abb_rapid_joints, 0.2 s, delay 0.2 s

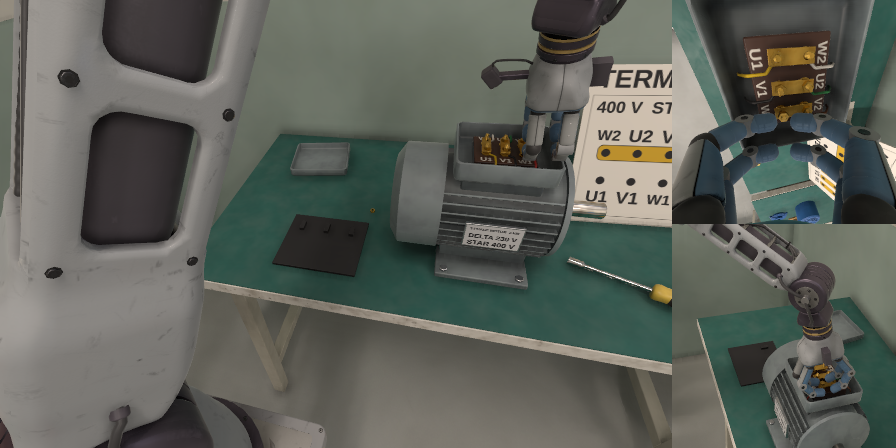R joints 37 24 93 -1 49 -33, 804 -375 233, 18 -15 -97, 98 -5 19, 12, tips 19 -14 130, 18 14 130, -18 14 131, -18 -14 131. Torso joints 305. Base. Camera 275 -214 535, 70 24 -68, 25 -96 -7
MoveAbsJ [37.1,24.1,93.5,-0.8,49.2,-32.9], vmax, fine, tool0;
g_MoveTo 12.2;
Set_thumb [18.8,-14.0,130.2];
Set_index [18.4,14.2,130.2];
Set_middle [-18.4,13.8,130.6];
Set_ring [-18.4,-13.8,130.6];
Set_torso [305.2];
Set_base [0.0,0.0,0.0];

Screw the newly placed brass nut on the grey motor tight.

MoveAbsJ [37.2,26.7,89.0,1.9,54.6,-66.0], vmax, fine, tool0;
g_MoveTo 12.7;
Set_index [18.4,14.3,130.1];
Set_middle [-18.4,14.0,130.7];
Set_ring [-18.4,-14.0,130.7];
Set_base [0.1,0.0,0.0];
